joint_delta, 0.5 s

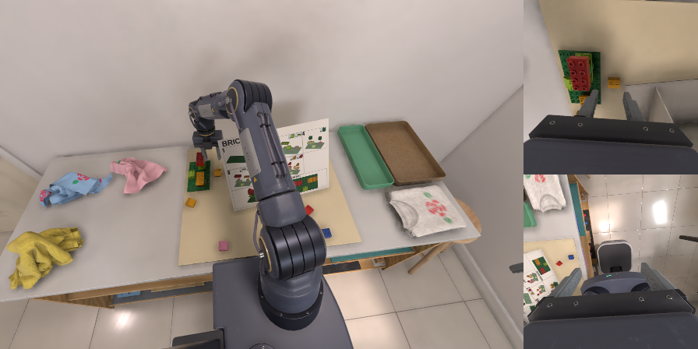R joints -32 28 22 77 -22 94 55, 376 32 485, 0 0 -100, 0 -100 0, 110. L joints 101 50 -22 60 23 64 -36, -143 692 107, -1 -16 -99, 100 -6 0, 46. Torso joints 589. Base. Head 82 55. Camera -19 74 832, 8 57 -82, 99 -14 0

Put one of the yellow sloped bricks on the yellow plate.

L494540504507513463529500 B500500500
